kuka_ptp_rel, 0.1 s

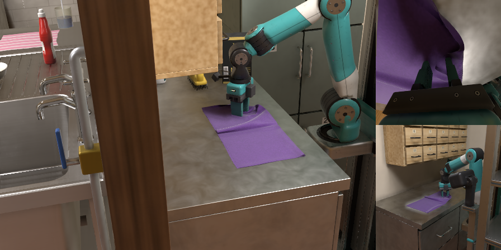R joints 14 3 123 0 53 32, 550 -177 16, 0 0 -100, -71 -70 0, 32. Torso joints 463. Camera 995 1170 690, -17 -87 -46, -97 22 -5

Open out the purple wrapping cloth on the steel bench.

PTP_REL {A1 0.26, A2 -0.18, A3 0.22, A4 0.00, A5 -0.04, A6 -0.27}
GRIP(21.7)
